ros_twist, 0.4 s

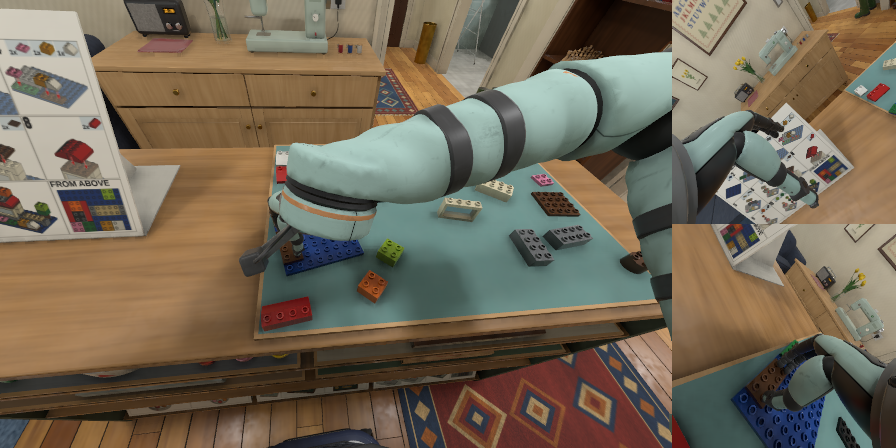R 480 12 37, 0 0 -100, 92 38 0, 36, tips 13 15 104, 18 64 106, 4 63 106. L 503 278 332, 0 0 -100, -100 0 0, 81, tips 13 10 103, 18 -89 104, 3 -90 105. Base. Head -9 32. Camera 250 -12 346, 63 -13 -77, -14 -99 5

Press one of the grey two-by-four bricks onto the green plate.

right_twist: {linear: {x: -0.001, y: 0.000, z: 0.040}, angular: {x: 0.00, y: 0.00, z: 0.00}}
right_gripper: {position: 0.036}
right_thumb: {thumb_x: -0.001, thumb_y: 0.001, thumb_z: -0.002}
right_index: {index_x: 0.000, index_y: 0.000, index_z: 0.000}
right_middle: {middle_x: -0.003, middle_y: 0.000, middle_z: -0.002}
left_twist: {linear: {x: -0.001, y: 0.000, z: 0.000}, angular: {x: 0.00, y: 0.00, z: 0.00}}
left_gripper: {position: 0.081}
left_thumb: {thumb_x: 0.000, thumb_y: 0.000, thumb_z: 0.000}
left_index: {index_x: 0.000, index_y: 0.000, index_z: 0.000}
left_middle: {middle_x: 0.000, middle_y: 0.000, middle_z: 0.000}
cmd_vel: {linear: {x: 0.000, y: 0.000}, angular: {z: 0.000}}
head: {pan: 0.00, tilt: 0.00}
